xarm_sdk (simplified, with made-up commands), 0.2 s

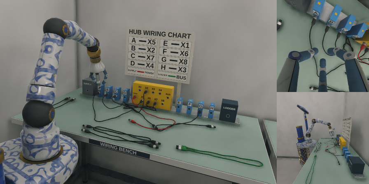R 583 173 155, 29 5 -95, 16 -99 0, 28, tips 0 -22 147, 19 11 146, -19 11 147. Base. Camera -416 -733 545, 81 51 -31, 55 -83 6
arm.set_servo_cartesian([583.2, 173.4, 155.1, -179.7, -17.3, 9.0])
arm.set_gripper_position(169)
arm.move_thumb(0.0, -22.2, 146.7)
arm.move_index(18.6, 11.5, 146.3)
arm.move_middle(-19.4, 11.1, 146.9)
base.move(0.0, 0.0, 0.0)

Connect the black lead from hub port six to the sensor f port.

arm.set_servo_cartesian([583.6, 171.3, 155.2, -179.6, -17.2, 8.9])
arm.set_gripper_position(170)
arm.move_index(18.6, 11.9, 147.0)
arm.move_middle(-20.1, 11.6, 146.7)
base.move(5.7, -24.5, 0.0)
